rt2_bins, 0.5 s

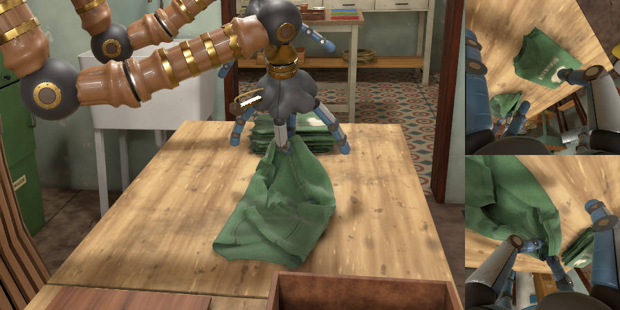R 670 -45 106, 8 37 -93, 23 90 37, 0, tips 0 -12 177, 115 0 177, 0 8 174, -116 0 177. L 656 289 202, 21 -18 -96, 20 97 -14, 89, tips 0 54 179, 144 0 159, 0 -54 179, -146 0 158. Camera 611 -1205 500, -5 94 -34, 100 4 -3

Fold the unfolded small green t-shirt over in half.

0 120 97 147 163 122 127 255 128 128 128 128 128 128 128 128 128 128 128 128 128 128 128 128 128 128 138 128 128 128 128 128 128 128 128 128 128 128 128
